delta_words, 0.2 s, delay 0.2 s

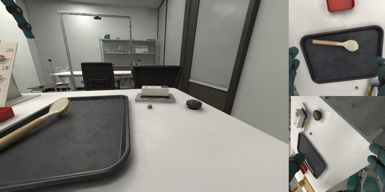R 369 -36 128, -47 77 44, 56 64 -52, 109, tips 0 -64 145, 12 63 146, -12 62 147. L -326 -83 258, 0 100 0, 4 0 100, 126, tips 0 75 146, 12 -73 147, -12 -74 147. Base. Head 22 17. Camera 923, 0 29 96, 100 0 0

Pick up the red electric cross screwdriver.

R left 1 up 1 tipaway 0 open 1t500500500i500500500m500499500 L left 1 tipaway 0t500500500i500500500m500500500 B483545555 E501500
